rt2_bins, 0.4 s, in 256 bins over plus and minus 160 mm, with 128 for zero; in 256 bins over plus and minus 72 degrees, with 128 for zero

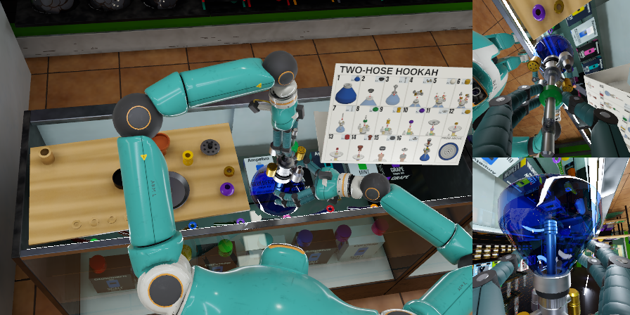R 409 32 87, 9 91 -42, -100 9 -2, 89, tips 0 -52 147, 12 61 148, -12 48 147. L 411 48 250, -6 -26 -96, 99 -14 -3, 28, tips 0 23 145, 12 -20 147, -12 -23 146. Base. Camera -257 95 1190, 54 6 -84, 22 -97 7

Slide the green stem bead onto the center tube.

0 128 128 128 128 128 128 104 128 128 128 128 128 128 128 128 128 129 128 105 119 129 128 229 128 128 128 128 128 128 128 128 128 128 128 128
